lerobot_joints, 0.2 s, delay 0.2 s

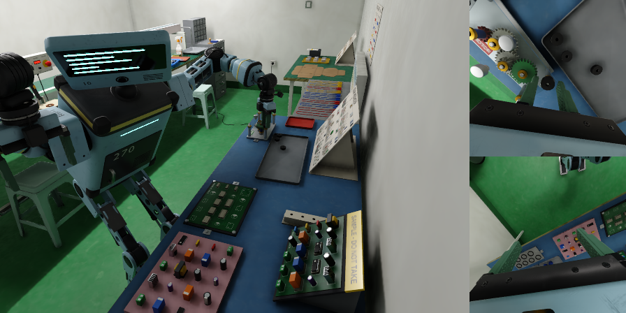R joints 29 123 32 104 130 -105 30, 378 -395 345, 0 0 -100, 0 100 0, 110. L joints 51 111 -30 105 -73 75 61, 370 574 91, 0 -1 -100, 83 -55 0, 36. Torso joints 329. Base. Camera 1027 -575 682, -51 69 -51, 81 59 -2
{"right_j1.pos": 29.1, "right_j2.pos": 123.4, "right_j3.pos": 32.2, "right_j4.pos": 103.8, "right_j5.pos": 130.4, "right_j6.pos": -104.6, "right_j7.pos": 29.9, "right_grip.pos": 100, "left_j1.pos": 50.8, "left_j2.pos": 110.6, "left_j3.pos": -30.1, "left_j4.pos": 105.0, "left_j5.pos": -72.9, "left_j6.pos": 75.5, "left_j7.pos": 60.6, "left_grip.pos": 33, "t1.pos": 329.4, "forward.pos": 0.0, "left.pos": 0.0, "turn_left.pos": 0.0}

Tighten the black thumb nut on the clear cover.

{"right_j1.pos": 29.1, "right_j2.pos": 123.4, "right_j3.pos": 32.1, "right_j4.pos": 103.8, "right_j5.pos": 130.4, "right_j6.pos": -104.6, "right_j7.pos": 30.0, "right_grip.pos": 100, "left_j1.pos": 45.8, "left_j2.pos": 114.4, "left_j3.pos": -29.1, "left_j4.pos": 105.0, "left_j5.pos": -69.2, "left_j6.pos": 71.0, "left_j7.pos": 107.0, "left_grip.pos": 33, "t1.pos": 329.6, "forward.pos": 0.0, "left.pos": 0.0, "turn_left.pos": 0.0}
